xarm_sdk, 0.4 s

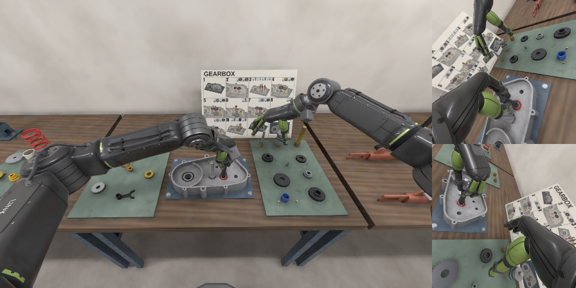R 585 -196 122, 0 0 -100, 49 87 0, 96, tips 15 -12 123, 21 106 124, 4 106 125, -13 107 122, -28 104 102. L 483 -31 93, -2 -1 -100, -77 63 1, 8, tips 15 -33 124, 24 -54 125, 6 -57 125, -10 -43 56, -22 -42 51. Base. Head 0 43. Camera 106 -1 536, 73 0 -68, 0 -100 0
right.set_servo_cartesian([584.7, -196.5, 122.4, -179.9, -0.1, 150.3])
right.set_gripper_position(850)
right.move_thumb(15.0, -12.0, 123.1)
right.move_index(21.1, 105.7, 124.2)
right.move_middle(4.0, 106.2, 125.3)
right.move_ring(-12.5, 106.7, 121.6)
right.move_little(-28.1, 104.4, 102.2)
left.set_servo_cartesian([482.8, -31.5, 92.7, 179.6, -1.3, -129.3])
left.set_gripper_position(69)
left.move_thumb(14.9, -32.9, 124.0)
left.move_index(23.7, -54.1, 125.0)
left.move_middle(6.3, -57.3, 124.6)
left.move_ring(-10.0, -43.1, 55.7)
left.move_little(-22.0, -41.7, 50.9)
base.move(0.0, 0.0, 0.0)
head.move(0.0, 43.0)

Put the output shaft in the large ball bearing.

right.set_servo_cartesian([584.8, -196.5, 122.3, -179.9, 0.0, 150.3])
right.move_thumb(14.9, -11.9, 123.1)
left.set_servo_cartesian([482.9, -31.1, 85.9, 179.6, -1.3, -129.3])
left.set_gripper_position(0)
left.move_thumb(15.5, -46.1, 119.9)
left.move_index(22.1, -48.5, 122.9)
left.move_middle(5.6, -49.6, 121.4)
left.move_ring(-10.1, -43.4, 55.4)
left.move_little(-21.6, -41.7, 51.0)
base.move(-0.2, -0.2, 0.0)
head.move(0.1, 43.0)
